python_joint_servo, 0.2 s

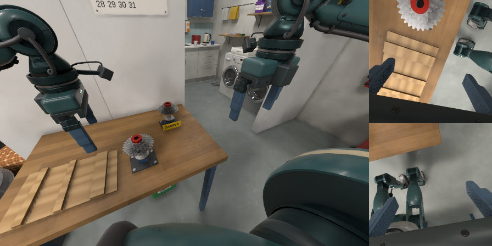R joints 0 113 35 125 -51 102 -134, 279 -309 299, 0 0 -100, 0 -100 0, 110. L joints 109 28 -85 97 -71 101 -14, 427 83 251, 1 0 -100, -100 -7 -1, 110. Torso joints 327. Base. Camera 108 -37 467, 71 -33 -62, -42 -91 0
right.servo_j([-0.007, 1.974, 0.609, 2.178, -0.885, 1.775, -2.330])
right.gripper.move(0.110)
left.servo_j([1.905, 0.488, -1.492, 1.700, -1.247, 1.757, -0.249])
left.gripper.move(0.110)
torso.move(0.327)
base.move(0.000, 0.000, 0.000)

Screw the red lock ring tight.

left.servo_j([1.920, 0.646, -1.462, 1.845, -1.208, 1.795, -0.247])
